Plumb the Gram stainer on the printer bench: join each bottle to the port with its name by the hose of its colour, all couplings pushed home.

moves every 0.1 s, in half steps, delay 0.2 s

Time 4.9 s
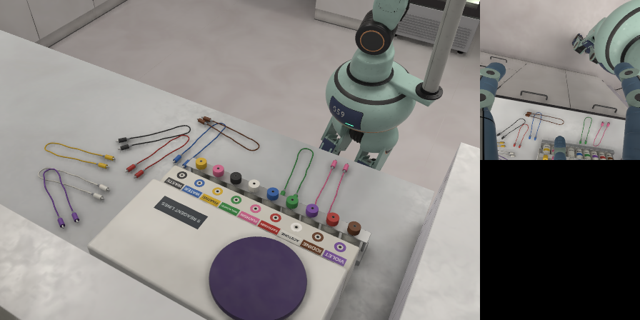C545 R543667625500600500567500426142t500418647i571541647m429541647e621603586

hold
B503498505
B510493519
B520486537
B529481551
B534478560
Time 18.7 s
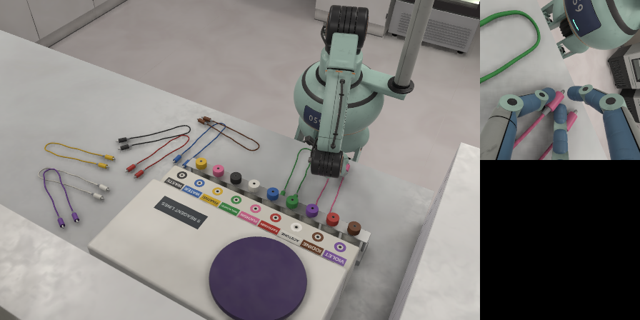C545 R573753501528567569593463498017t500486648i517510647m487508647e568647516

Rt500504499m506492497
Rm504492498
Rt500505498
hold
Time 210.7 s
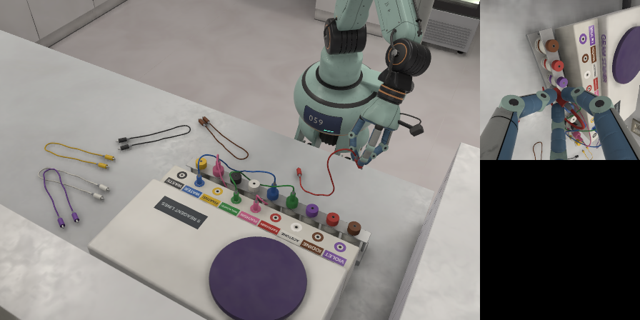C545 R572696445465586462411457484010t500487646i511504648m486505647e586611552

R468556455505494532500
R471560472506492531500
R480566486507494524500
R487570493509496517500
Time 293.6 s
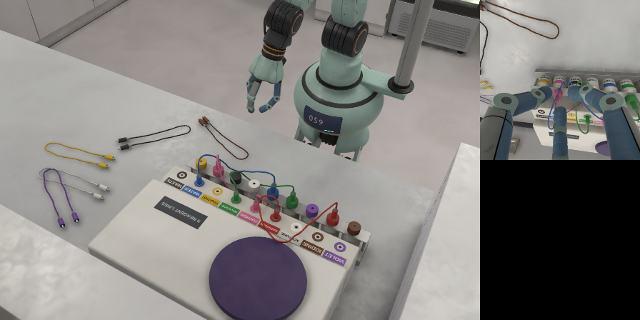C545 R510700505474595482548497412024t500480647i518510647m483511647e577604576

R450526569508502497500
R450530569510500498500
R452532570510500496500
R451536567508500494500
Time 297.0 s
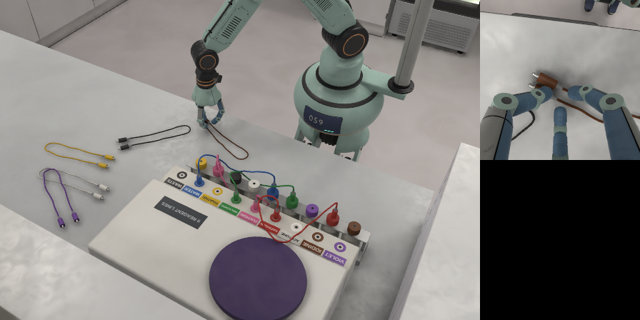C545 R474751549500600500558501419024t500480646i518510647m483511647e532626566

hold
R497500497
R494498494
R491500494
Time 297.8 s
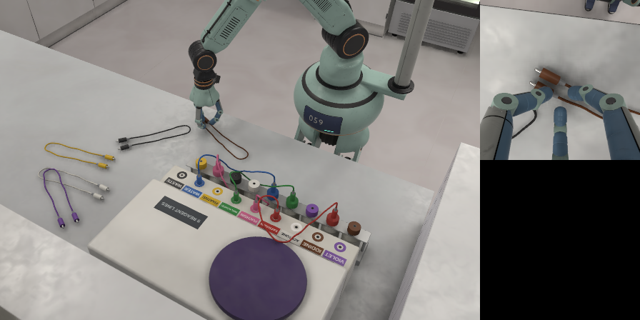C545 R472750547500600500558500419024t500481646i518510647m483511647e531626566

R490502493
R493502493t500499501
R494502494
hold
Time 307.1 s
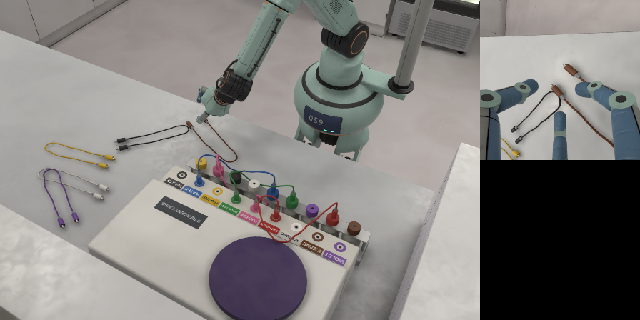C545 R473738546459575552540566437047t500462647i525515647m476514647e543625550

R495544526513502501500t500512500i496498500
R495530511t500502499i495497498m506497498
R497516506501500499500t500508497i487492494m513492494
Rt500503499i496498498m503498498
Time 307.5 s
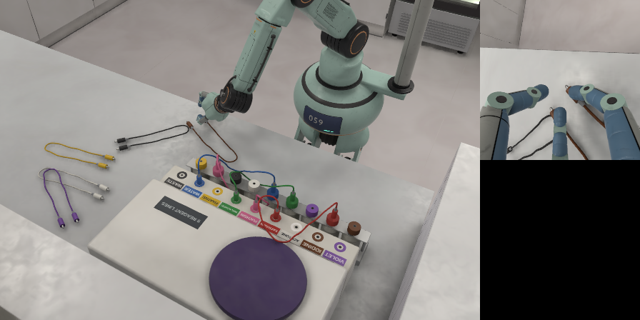C545 R471746555458567561538574445027t500476647i518511647m482510647e537632547

Rt500510498i491495496m508495496
Rt500500502i507504503m493504503
Rt500498502i508504503m493504503
hold
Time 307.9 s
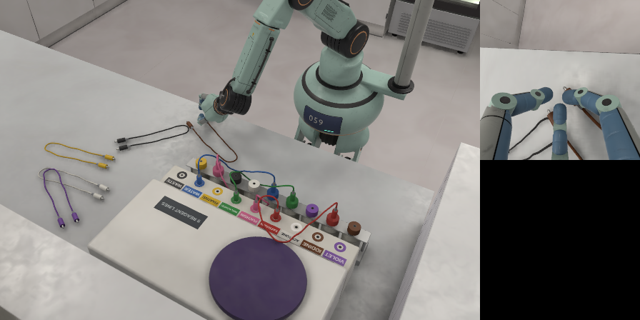C545 R471748555458567561538574445010t500483645i509505643m490506643e536633546

hold
hold
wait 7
R500504500501502501500
R501508501
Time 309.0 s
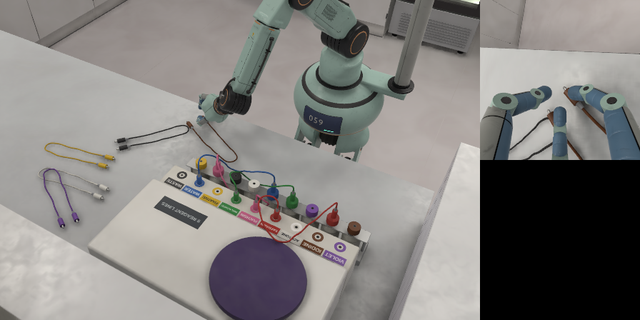C545 R471748555458567561538574445025t500479647i518510646m483510646e536633546

R503510500500502500500
R501510499500504500500
R500512500
R499512501
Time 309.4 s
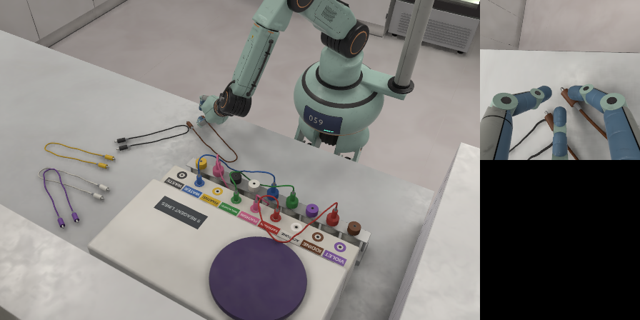C545 R471749555459567562537575444025t500479647i518510646m483510646e535635545

R499512501
R500512500500502500500
R500510500
R500506500
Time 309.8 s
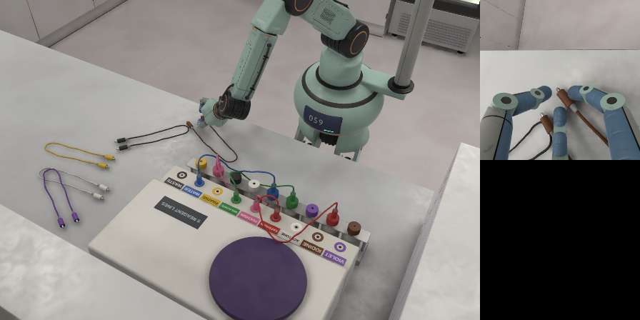C545 R471752556459567563536575444025t500479647i518510646m483510646e534637544

R501506501i500502501m499501501
Ri500503501m498503501
R500500500i500506502m497505502
Ri501508502m497508502
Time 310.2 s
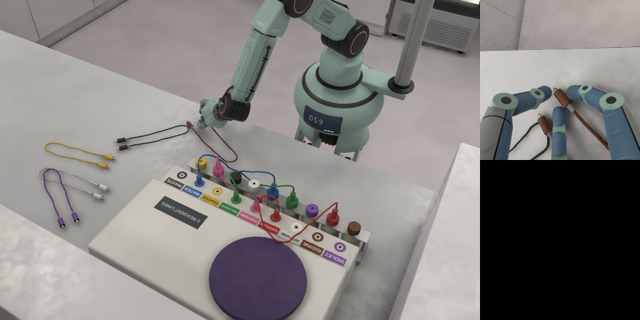C545 R471753555460566563535575444024t500479647i518508646m482508646e533638544

Ri502509502m497509502
Ri502510502m497509502
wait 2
R500502500
hold
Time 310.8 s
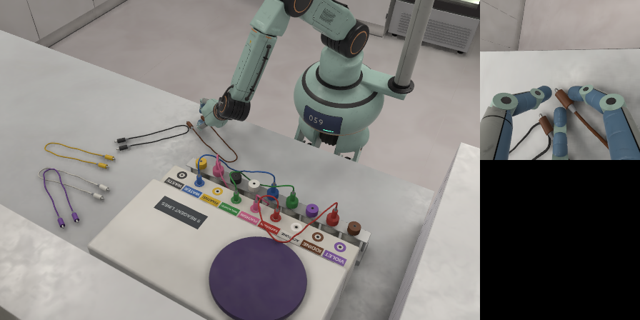C545 R471752556460566563535575444026t500479647i517511647m482511647e533637544

R500502500
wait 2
Ri494494500m505495501
Ri496494501
Rm504495501
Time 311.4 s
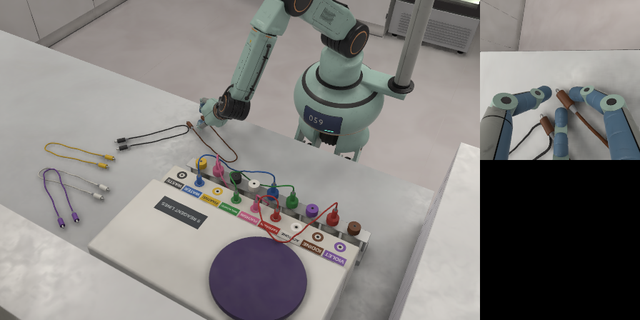C545 R471752556460566563535575444027t500479647i517512647m482513647e534637544

hold
Rm501498500
hold
hold
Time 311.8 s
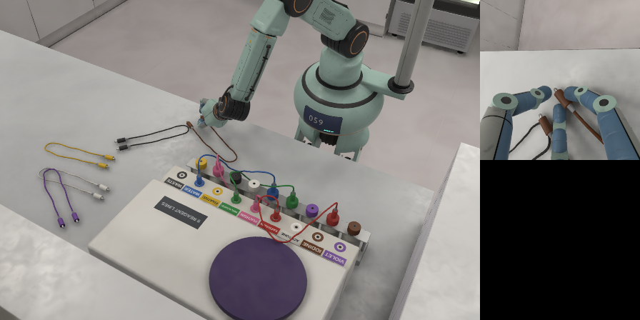C545 R471752556460566563536575444019t500479647i514507648m485507649e533637544

hold
Ri499499500m502498500
Ri498498500m503497500
Ri497497500m503497500
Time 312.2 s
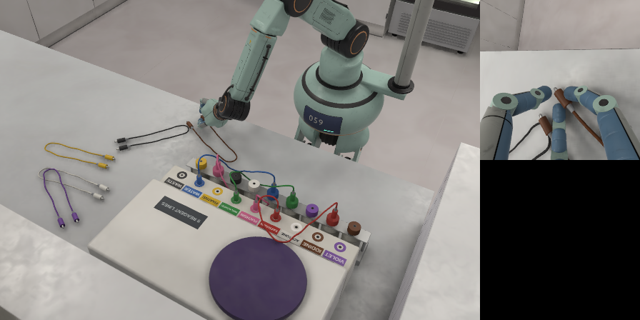C545 R471752556460567563536575444019t500479647i514507648m486507649e534637544

Ri497497500m503497500
Rt500507500i489496496m511496496
Ri486496493m514496493
hold
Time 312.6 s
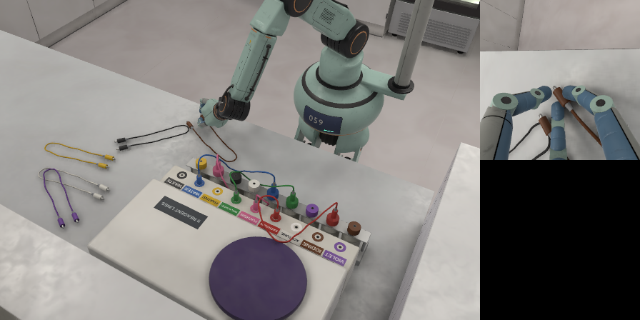C545 R471752556460567563536575444016t500479647i513504649m487504649e534637544

Ri488498494m513499494
Rm512500495
hold
hold
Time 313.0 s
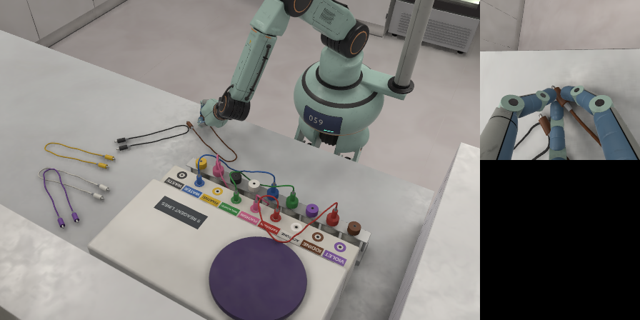C545 R471752556460567563536575444010t500486647i512503648m488502648e534637544

hold
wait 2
R501496499
R501490499
R501480499497500503500
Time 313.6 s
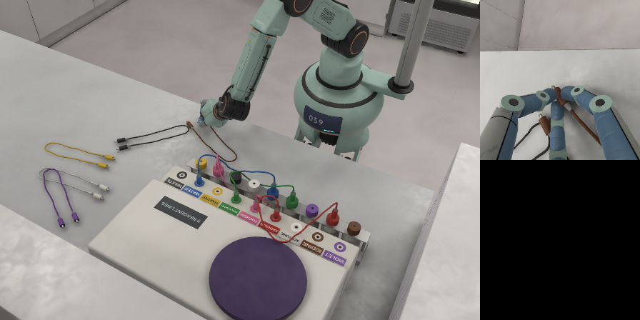C545 R471752556460566563536575444010t500486647i512503648m488502648e534637544

R501466499494500506500
R504444493492502509500
R508426489487502513500
R510418484485502516500
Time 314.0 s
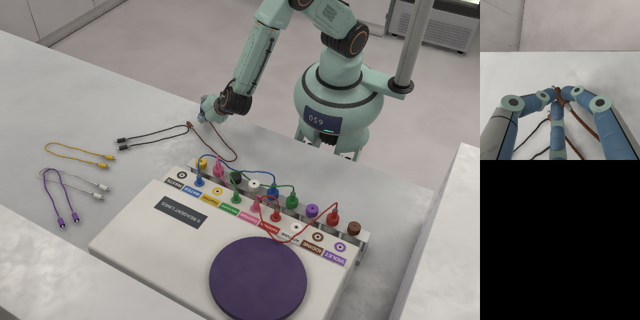C545 R472746555458567561533574442010t500486647i512503648m488502648e536634546

R512416481483504517500
R517414477480504517500
R518416476479504519500
R518416473476506519500
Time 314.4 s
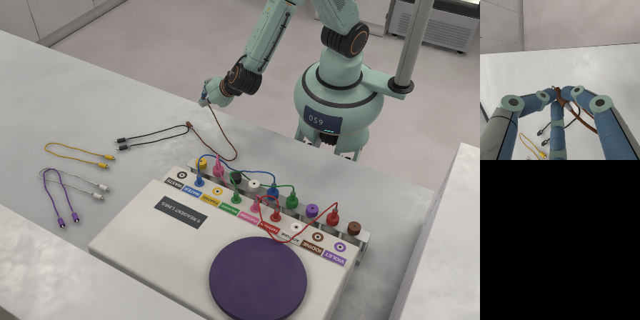C545 R474728551451569553523570432010t500486647i512503648m488502648e547621553

R519420471475506517500
R524422470475504517500
R528422468472504517500
R533426466471504516500
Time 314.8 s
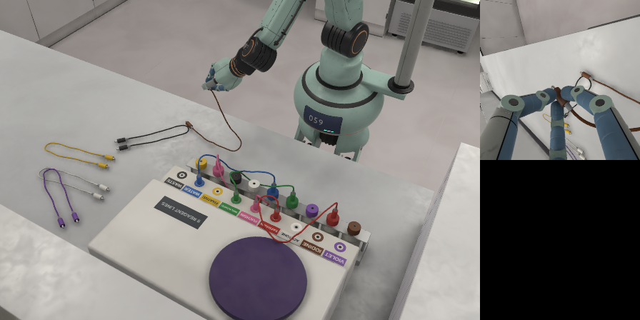C545 R478710545443570542511558419010t500486647i512503648m488502648e561611563

R538432464470504513500
R540438464469504512500
R543442464468504510500
R548446465466502509500
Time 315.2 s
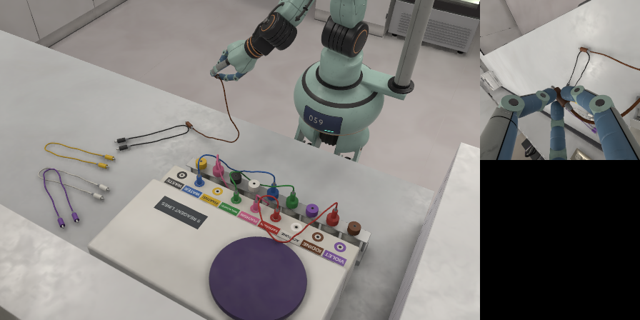C545 R486694536435571528503539408010t500486647i512503648m488502648e574605574

R550450465468500508500
R555452464468500505500
R557456461466500503500
R560458458466498500500
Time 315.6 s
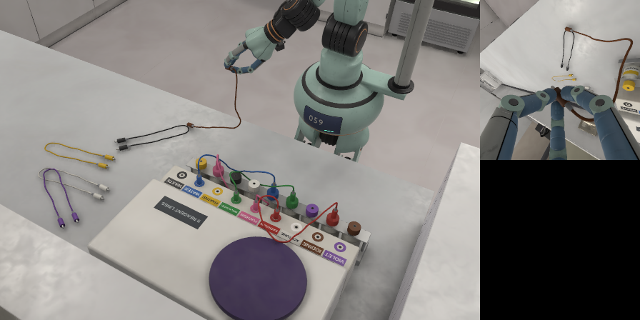C545 R497682528431571511500515401010t500486647i512503648m488502648e584602585

R563458458467496499500
R567462459469494498500
R567466459467494496500
R567470457470494493500
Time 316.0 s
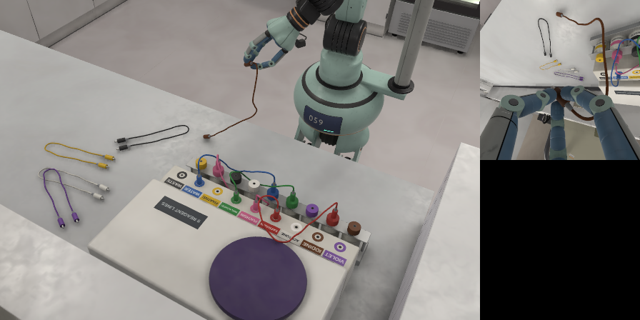C545 R510673518430571492501490401010t500486647i512503648m488502648e589602597

R567474457472492492500
R572478458473492490500
R576480459474492489500
R574486458476492488500
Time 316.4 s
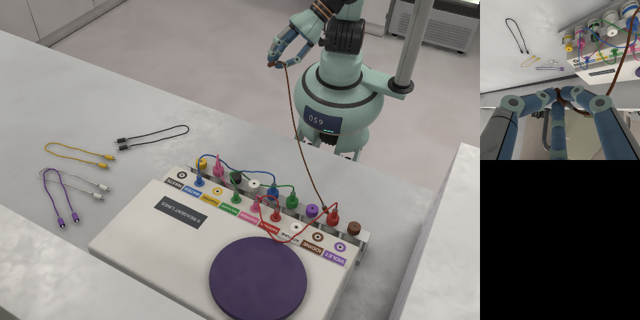C545 R526666509434570473505468406009t500486647i512502648m489503648e590603607

R576490456477492486500
R576494459480492483500
R574498461483492483500
R576502459484492485500
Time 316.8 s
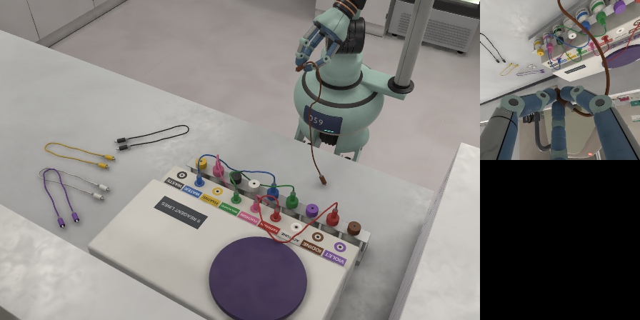C545 R543663499442569457506451413009t500486647i512502648m489504648e586604611

R577502458486492483500
R579504456487494482500
R577506458487496482500
R577508458488498483500
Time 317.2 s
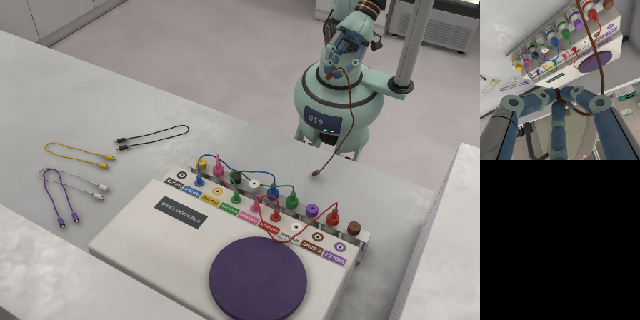C545 R560663490453570446503440420009t500486647i512502648m489504648e581604610

R576510459490500482500
R576516459490502482500
R577518458491502480500
R574524458493504482500
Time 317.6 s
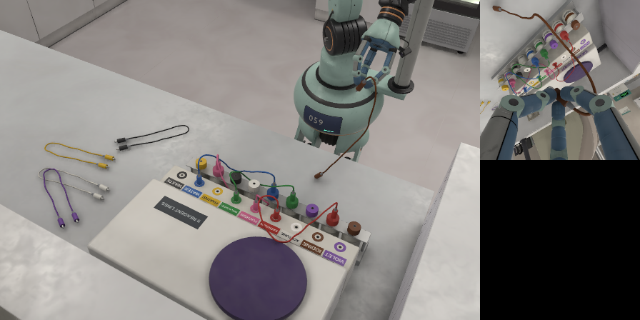C545 R577665482462571440495434425009t500486647i512502648m489504648e579603602

R567532457493508482500
R550540446496514485500
R530548434497518489500
R509552428498520490500
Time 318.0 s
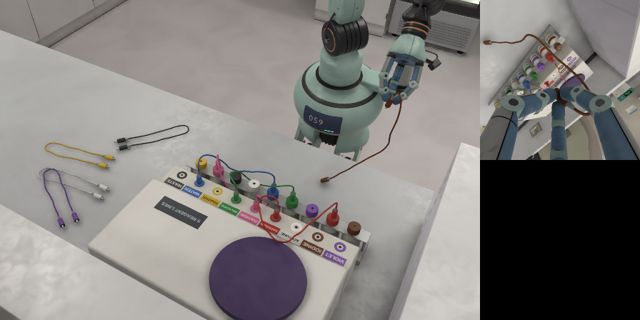C545 R593671472468572439482432429009t500486647i512502648m489503648e581602590

R492548428498520493500
R478544431499520496500
R469544431497520497500
R464544431496520499500
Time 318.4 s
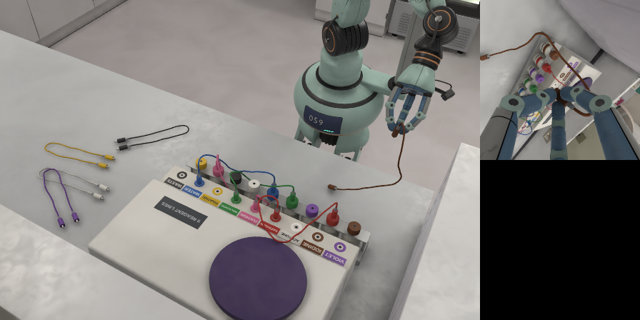C545 R594682456463574444466433434009t500486647i512502648m489503648e588605571

R462546433497518500500
R459544436497518500500
R455546437494518500500
R455550440493516502500
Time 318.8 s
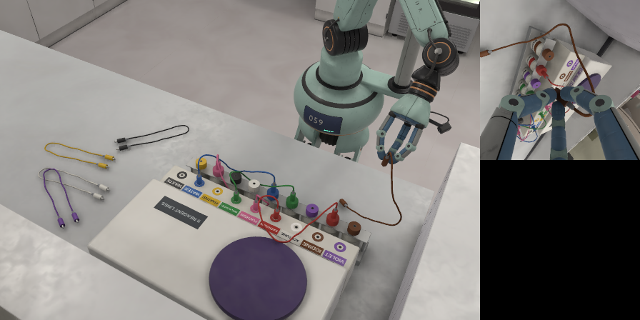C545 R586691442456574449456433441009t500486647i512502648m489503648e592611553

R460552444494516500500
R464560454496516501500
R468570467496516501500
R479574482501512501500
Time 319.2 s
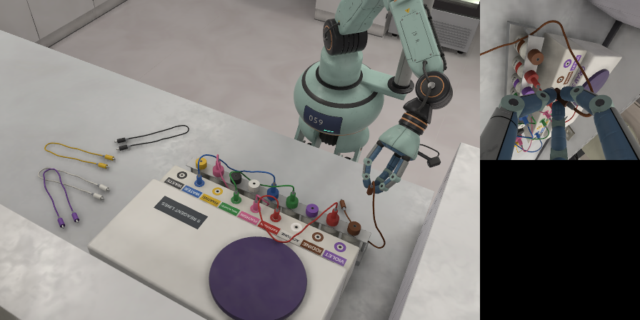C545 R577703429450572453448431449009t500486647i512502648m489503648e593620538

R487572493504506501500
R496556499504502501500
R500538500504500501500
R501518499
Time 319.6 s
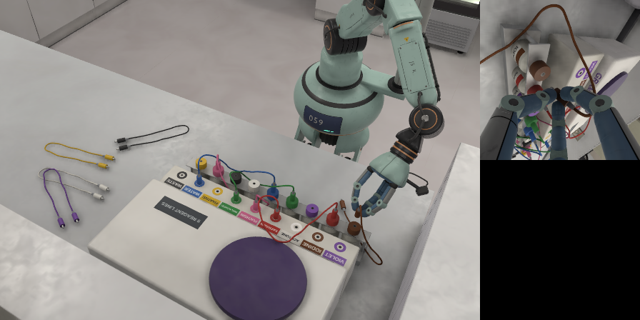C545 R573719426445573458445431452009t500486647i512502648m489503648e593629527

hold
R500500500
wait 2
R501500501497500500500
R501502501493500502500
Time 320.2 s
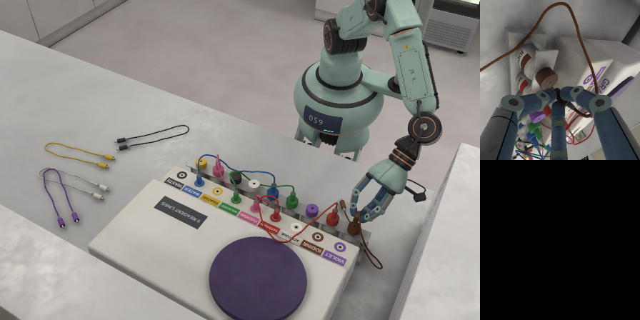C545 R573722425445573459446432451009t500486647i512502648m489503648e594632525

R501504501490500504500
R503504500487500504500
R503506500486500503500
R501504501486500503500
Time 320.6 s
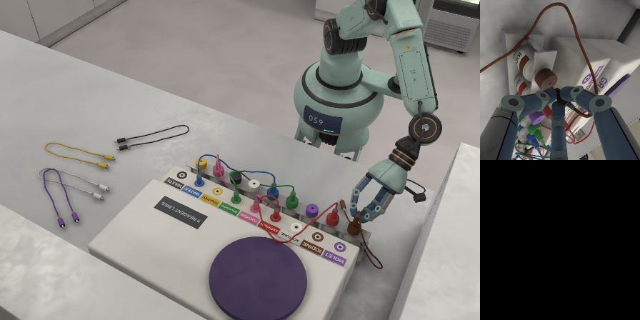C545 R573723425444569455447428455009t500486647i512502647m489503648e594632525

R500504503490500502500
R500502500493500502500
R500502500
hold
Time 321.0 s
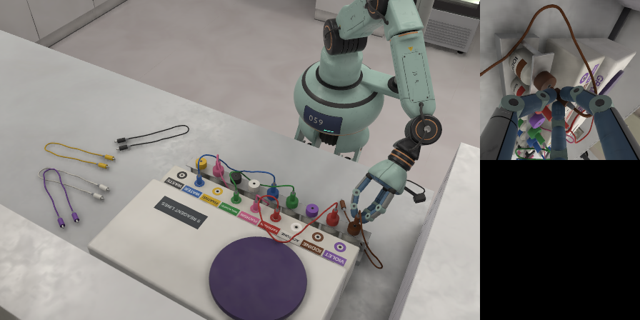C545 R574723425443564449448423462009t500486647i512502647m489503648e595631525

hold
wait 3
R499500499
R497502500
R497504500
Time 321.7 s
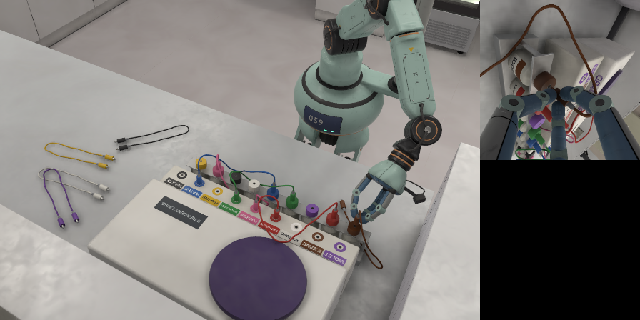C545 R574724425443563448448423463009t500486647i511502647m489503648e595631525

R500504500
hold
R500502500
R500504500
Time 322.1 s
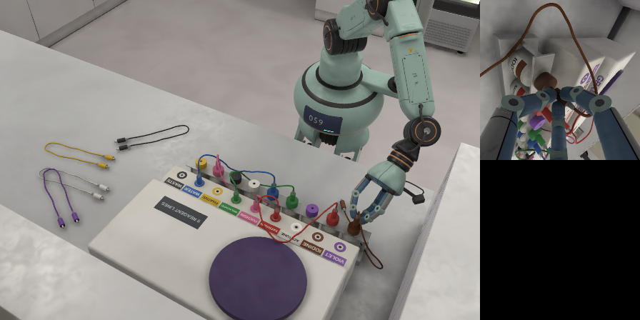C545 R573724425443563448448423463008t500486647i511502647m489503648e595631525

R500504500
R500504500
R500504500
R500504500
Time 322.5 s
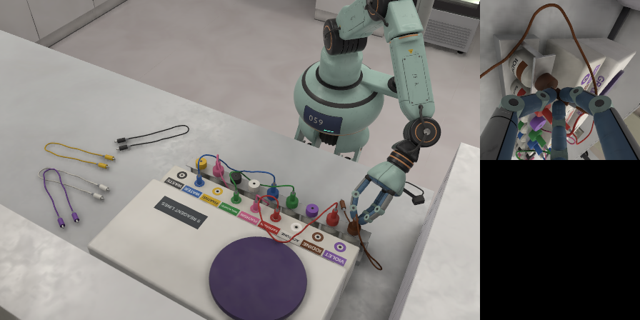C545 R573725425442563448448423463007t500486647i510502647m490504648e595632525

R500506500
hold
R500506500
hold
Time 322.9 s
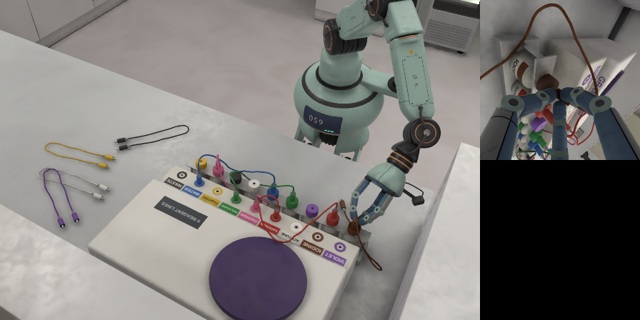C545 R573725425442563448448423463008t500486647i511503647m491505648e595632525

R499506499
R499504499
R500500500
hold
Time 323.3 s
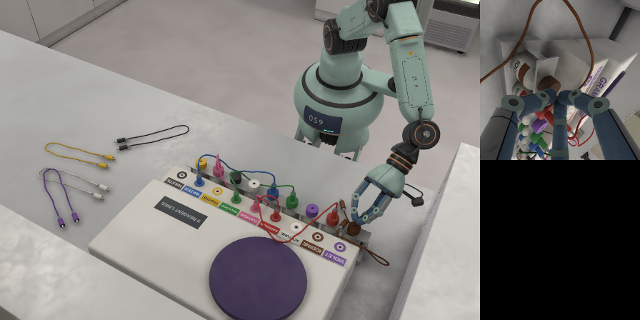C545 R573726425442563448448423463002t500486647i506502645m494504646e595633524

hold
hold
hold
hold
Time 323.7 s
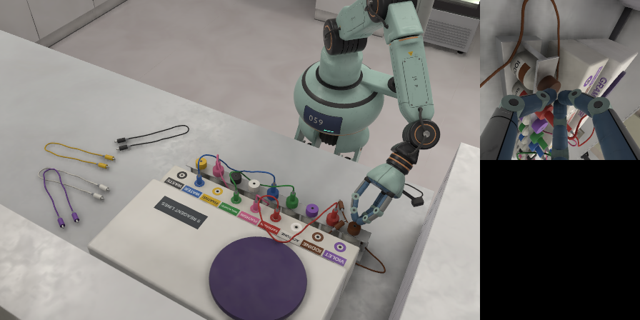C545 R573726425443563448448423463002t500486647i506502645m494503646e595632524

hold
hold
hold
hold
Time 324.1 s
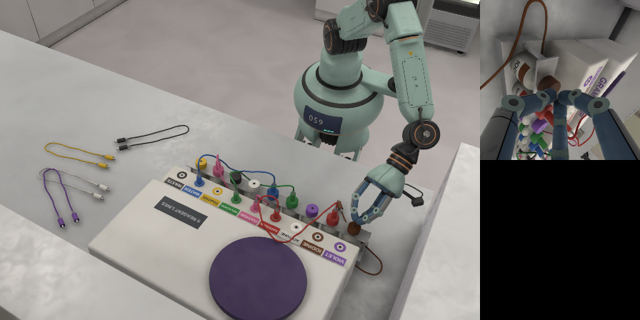C545 R573726425443563448448423463002t500486647i506502645m494503646e595632524

hold
hold
hold
R503494503506498503500t500494500i511508501m489506500
R507490504513496507500
